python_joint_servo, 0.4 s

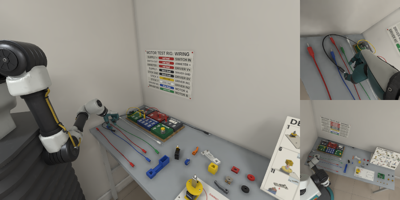R joints -7 3 104 -21 -67 26, 387 -317 48, -7 -15 -99, 91 -42 0, 18, tips 15 24 125, 15 70 125, 6 43 74, -10 40 66, -21 39 59. Torso joints 452. Base. Camera -459 -511 580, 91 -7 -41, -11 -99 -7
arm.servo_j([-0.126, 0.060, 1.815, -0.367, -1.173, 0.449])
arm.gripper.move(0.018)
arm.move_thumb(0.015, 0.024, 0.125)
arm.move_index(0.015, 0.070, 0.125)
arm.move_middle(0.006, 0.043, 0.074)
arm.move_ring(-0.010, 0.040, 0.066)
arm.move_little(-0.021, 0.039, 0.059)
torso.move(0.452)
base.move(0.000, 0.000, 0.000)

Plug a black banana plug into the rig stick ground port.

arm.servo_j([-0.125, 0.057, 1.808, -0.380, -1.174, 0.456])
arm.move_thumb(0.015, 0.023, 0.124)
arm.move_little(-0.022, 0.039, 0.059)
